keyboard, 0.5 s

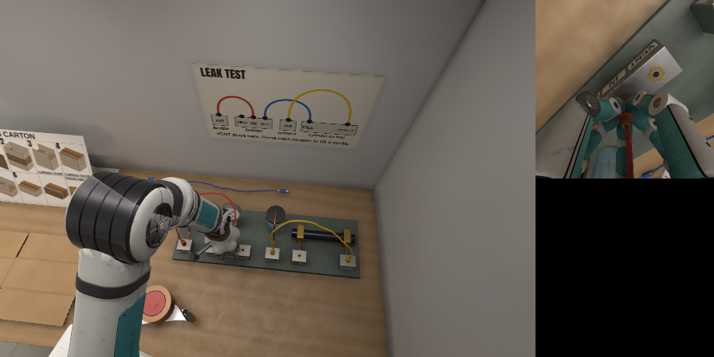R -133 977 347, 2 100 8, 23 -9 97, 8, tips 0 -12 145, 12 -3 145, 8 10 146, -7 10 146, -11 -3 145. Base. Camera 1069, 0 85 53, 100 0 0

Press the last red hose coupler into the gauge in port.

> f3 s1 z20
